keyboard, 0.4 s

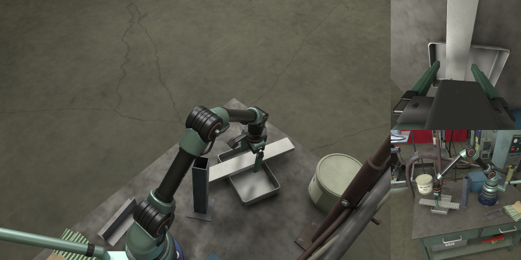R 169 1036 644, 0 100 0, 40 0 -92, 80. Camera 1093, -1 80 60, 100 2 0

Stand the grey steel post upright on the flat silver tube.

> a2 r41 s2 q1
